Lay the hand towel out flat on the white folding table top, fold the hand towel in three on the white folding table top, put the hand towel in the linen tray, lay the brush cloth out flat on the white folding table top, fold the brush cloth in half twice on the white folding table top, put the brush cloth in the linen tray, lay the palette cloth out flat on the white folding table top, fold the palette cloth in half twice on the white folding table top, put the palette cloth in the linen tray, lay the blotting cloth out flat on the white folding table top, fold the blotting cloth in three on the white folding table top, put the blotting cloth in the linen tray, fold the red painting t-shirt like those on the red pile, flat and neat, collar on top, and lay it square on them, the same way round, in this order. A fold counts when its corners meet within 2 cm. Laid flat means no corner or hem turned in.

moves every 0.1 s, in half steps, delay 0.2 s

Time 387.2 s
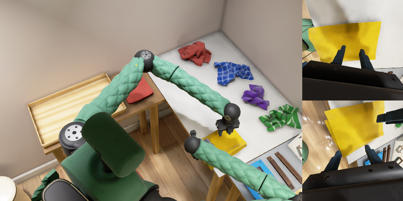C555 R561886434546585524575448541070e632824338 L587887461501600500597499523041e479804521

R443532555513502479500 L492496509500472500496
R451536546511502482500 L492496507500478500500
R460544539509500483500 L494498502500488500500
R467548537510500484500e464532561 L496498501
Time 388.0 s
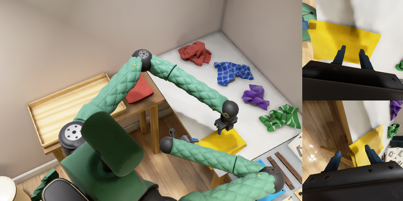C555 R545903453565568534561427531070e617841375 L585887464500600500589499546040e477805523

R525516515
R522504512
R520494511e510484493
R517488509
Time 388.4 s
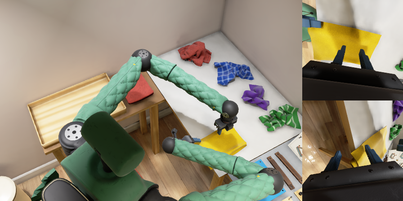C555 R549909457566567534560426530070e616842375 L585887464500600500589500546040e476805523

R512480507
R507474504
R502472501
R498472501
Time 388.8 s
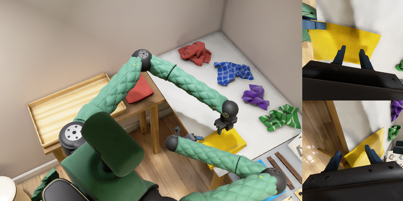C555 R553906458566567534560426530070e618839373 L585887464500600500589500546040e476805523

R498470501
R499472498
R499482498
hold
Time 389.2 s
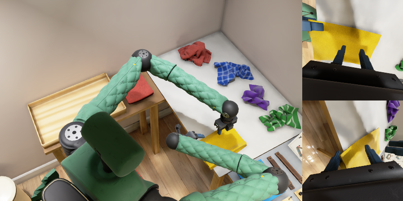C555 R554901458566567534560426530070e619837373 L585887464500600500589500546040e476805523

R498496501
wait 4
L499496496
hold
hold
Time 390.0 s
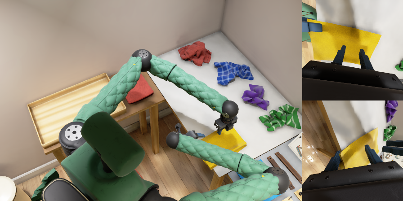C555 R554899458566567534560426530070e620836373 L585887464500600500589500546040e476805523

hold
R495502497500500500486
R490504495500500500472e497500505
R488506495
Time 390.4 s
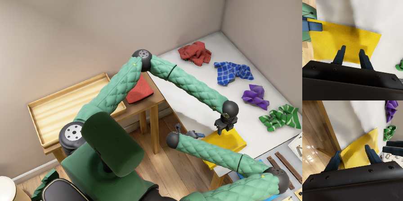C555 R554899458566567534560426530070e620836373 L585886463500600500589500546040e477805523

R488506495500500500485
R488508495
R488506495500500500486
R488508495
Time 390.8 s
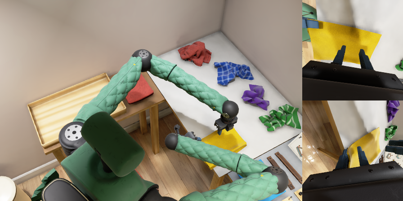C555 R552901457566567534560426530028e619837374 L585886464500600500589500546040e476805523

R488510495500500500486
R488510495
R488506495
R491502497
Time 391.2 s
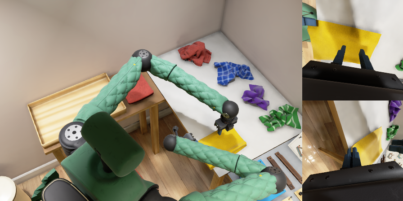C555 R550904457566567534560426530003e618839375 L585886463500600500589500546040e477805523

hold
R498498499
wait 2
R498494499 L486500494
R498490499 L475504487
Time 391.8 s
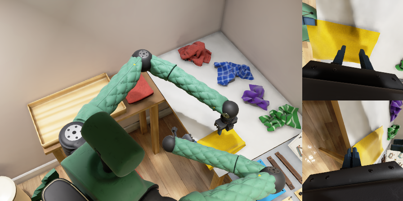C555 R549904456566567534560426530003e617840375 L585886463500600500589500546040e477805523

R497486497 L470504484
R497486497 L470504482500498500500
R497486497 L470504482
R497486497 L470504482
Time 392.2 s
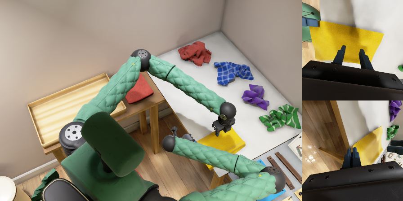C555 R549903456565567534560426530003e617839375 L581888461501600500589499546040e475805524

R496486495 L470504484
R496490495 L470504484500500500503
R498492492 L473506485
R502496491 L473510485500500500497
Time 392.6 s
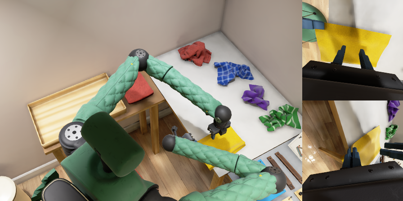C555 R548901455566567534560426530003e618839375 L575889458501600500588499547040e472806525

R501498489 L473512487
R501498489 L473514485
R499498490 L473512485e494508502
R499498490 L475510487
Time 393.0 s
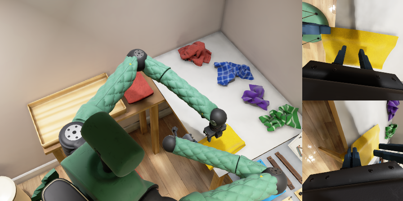C555 R549900453566567534560426530003e619838373 L570891455501600500588499547037e470808526

L483504493
R499498496
L498498501500500500503
hold
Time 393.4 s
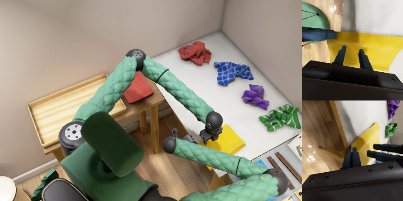C555 R549900452565567534560426530003e619838372 L565894453501600500588499547037e468808527

hold
L498496499500500500496
hold
hold
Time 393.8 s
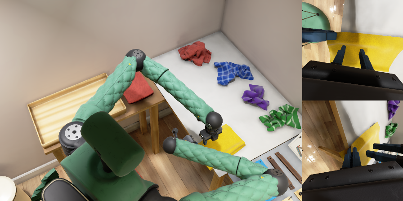C555 R549900452566567534560426530003e619838372 L565894453500600500588499547040e468808527

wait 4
R498498499
hold
hold
R498496499 L501476531492500494505
R498492499 L504454561482498489500
R498490499499500498500 L503444579477496486500
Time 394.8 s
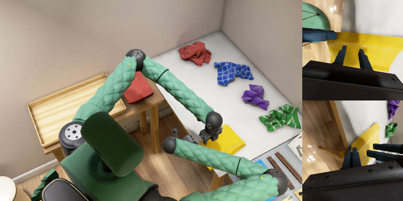C555 R549900452566567534560426530003e619838372 L565894453500600500588500547036e468808527

R498492501 L500444577477498486504
R498492499 L500444577479498485500
R499492498 L499448573479498485500
R502490499 L498454570477498486500
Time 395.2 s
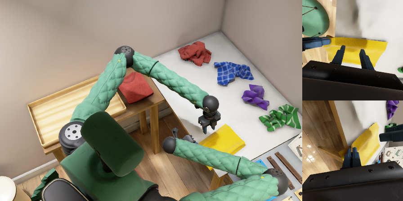C555 R549899451566567534560426530003e619838372 L566884467509599486588499548043e452808533

R504488501e506486498 L495456568475496485503
R506484500 L492458563474496483500
R506482500499500502500 L490458557473496481500
R508480500 L489460553471496481500
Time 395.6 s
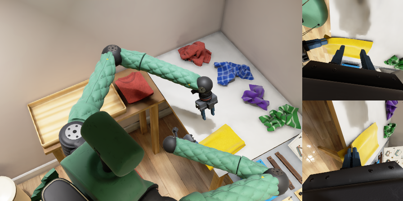C555 R550897452566567534560426530003e620836372 L566874483520593470586498550046e435810537

R509478502 L488460550471496481500
R511478501 L488462550471496481500
R509480502499500502500 L487462548471496481505
R509480502 L488460550471496481500
